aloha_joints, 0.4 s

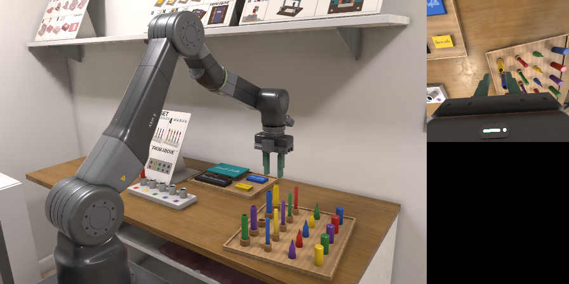R joints 4 46 68 0 66 -4, 640 -104 136, 0 0 -100, 0 -100 0, 36. Torso joints 480. Base. Camera -268 -615 529, 74 61 -27, 63 -78 -4
[0.066, 0.808, 1.185, 0.001, 1.149, -0.069, 0.33, 0.480, 0.000, 0.000, 0.000]

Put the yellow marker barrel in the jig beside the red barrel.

[0.081, 0.875, 1.211, -0.003, 1.053, -0.081, 0.33, 0.480, 0.000, 0.000, 0.000]
